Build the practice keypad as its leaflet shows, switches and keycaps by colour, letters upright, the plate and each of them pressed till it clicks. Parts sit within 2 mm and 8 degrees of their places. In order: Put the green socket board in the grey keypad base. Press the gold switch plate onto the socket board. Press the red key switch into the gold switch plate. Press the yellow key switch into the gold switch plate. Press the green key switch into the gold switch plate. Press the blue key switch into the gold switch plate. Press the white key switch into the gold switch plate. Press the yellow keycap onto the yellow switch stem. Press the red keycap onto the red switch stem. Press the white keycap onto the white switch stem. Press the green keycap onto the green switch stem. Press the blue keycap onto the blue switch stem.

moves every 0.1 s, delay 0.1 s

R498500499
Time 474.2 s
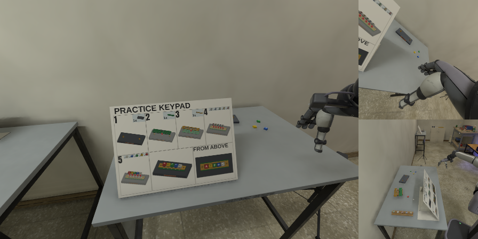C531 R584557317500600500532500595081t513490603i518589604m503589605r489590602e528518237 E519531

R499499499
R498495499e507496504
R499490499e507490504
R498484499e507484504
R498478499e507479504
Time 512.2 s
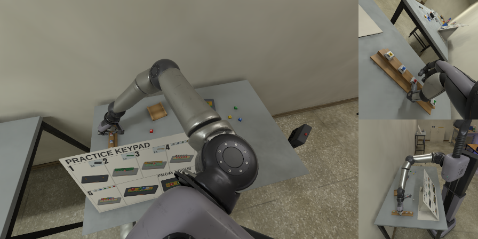C559 R414666320500600500402500479017t514519590i514559591m505537562r492534555e492573325 E450560

Rt500501500i500498500
Rt500503500
hold
Rt501504500i501496500
Rt501504500
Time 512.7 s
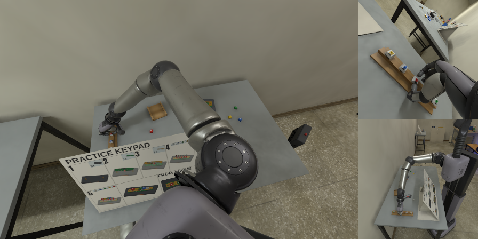C559 R414666321500600500402500479013t514521590i514556591m505537562r492534555e492574325 E450560

Rt500504500i500495500
Rt500503500i500496500
Rt500503500i500496500
Ri500495500
Rt500499500i500499500
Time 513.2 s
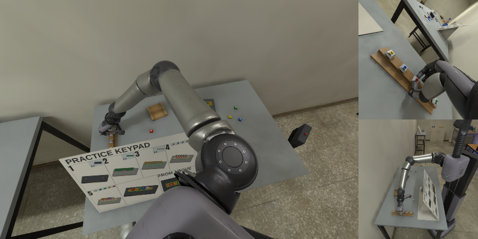C559 R414666321500600500402500479005t514526591i515550592m505537562r492534555e492574325 E450560

Rt500502498i500497498m500500499r500500499
Rm500500497r500500497
Rt501504499i501497499
Rm500500497
Rm500500497r500500498
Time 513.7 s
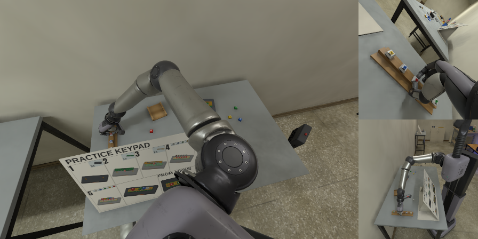C559 R414666321500600500402500479005t514525590i515549592m505537560r492534553e492574325 E450560

hold
hold
R500497498m500500499r500501499
R500492499
R500480499
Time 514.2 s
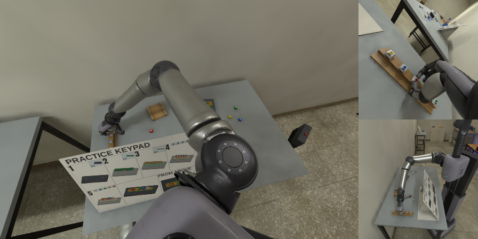C559 R414666321500600500402500479005t515526591i516549592m505537557r492534551e492574325 E450560

R504470501500499500500
R520467507500493500500
R538472515500486500500
R555482522500480500500
R564491526500477500500
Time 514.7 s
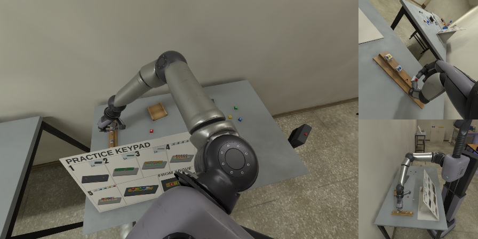C559 R419657323500600500404500473005t515526591i516549592m505537556r492535550e499568328 E450560

R568496528500476500500
R568498528500475500500
R568499528500475500500
R568500528500475500500
R569500528500475499500
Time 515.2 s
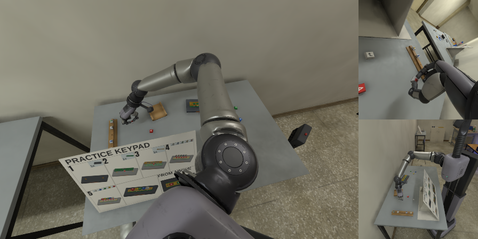C559 R444654334500600501417500444005t515526591i516549592m505537556r492535550e524574332 E450560

R569500529500475499500
R569499528499475499500
R568500528499475499500
R568500528500475499500
R568500528500475499500e516504496
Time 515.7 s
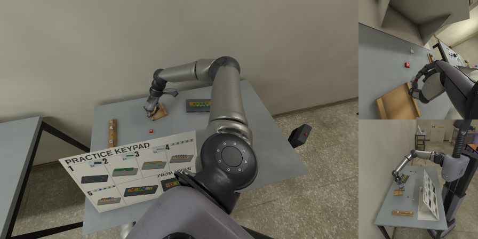C559 R472654345499600500441500419005t515526591i516549592m505537556r492535550e537575331 E450560

R569499529500475499500e514505496
R569499529500475499500
R569500529500475499500
R568500528500475499500
R567502528500475499500
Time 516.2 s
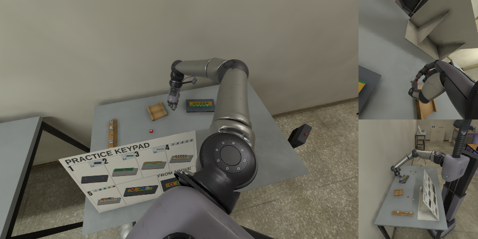C559 R499655357499600500472500404005t515526591i516549592m505537556r492535550e543577329 E450560

R564506526500477499500
R548515520500482499500
R530522512501489499500
R514520505
R505512502501498499500
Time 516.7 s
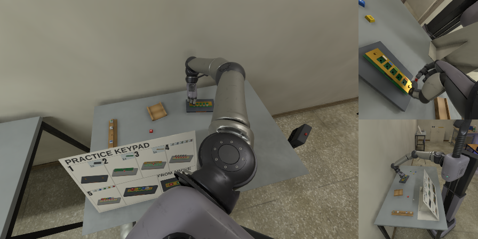C559 R521659366499600499500499400005t515526591i516549592m505537556r492535550e541580330 E450560

hold
hold
hold
hold
R499501499500500499500
R499502498499501499500
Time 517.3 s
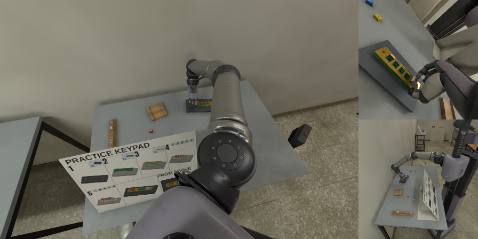C559 R523662367500600500502500400005t515526591i516549592m505537556r492535550e539581330 E450560

R499504498
R499505499
R499505499
R499506499
R500506499
